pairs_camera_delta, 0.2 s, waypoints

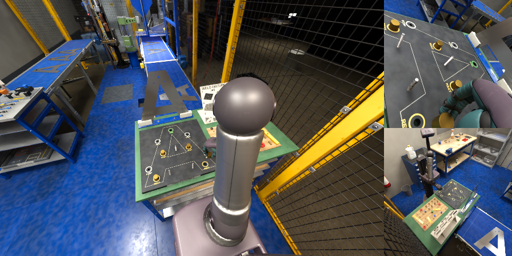R 101 149 729, 0 69 72, -86 -37 35, 19, tips 15 29 124, 23 63 126, 5 62 125, -10 43 56, -22 42 51. Base. Camera 758, 0 -69 -72

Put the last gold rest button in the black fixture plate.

position x=-20 y=+44 z=+35 rotation rx=-0.2 ry=-2.8 rz=-2.5 grip=-14 thumb thumb_x=+4 thumb_y=+30 thumb_z=-12 index index_x=-3 index_y=-18 index_z=-6 middle middle_x=+0 middle_y=-14 middle_z=-6 ring ring_x=+0 ring_y=+0 ring_z=+0 little little_x=+0 little_y=+0 little_z=+0 | base forward=+1 left=+0 turn_left=+0.0
